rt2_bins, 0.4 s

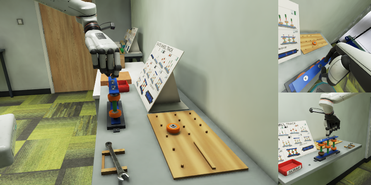R 566 -48 970, -1 -5 -100, 12 -99 5, 10, tips 25 44 154, 25 89 157, 9 61 105, -14 57 93, -30 55 85. Base. Camera 313 -785 1192, 43 83 -35, 88 -47 -2

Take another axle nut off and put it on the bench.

0 130 128 122 128 128 132 237 128 128 128 128 128 128 128 128 128 128 128 128 128 128 128 128 128 128
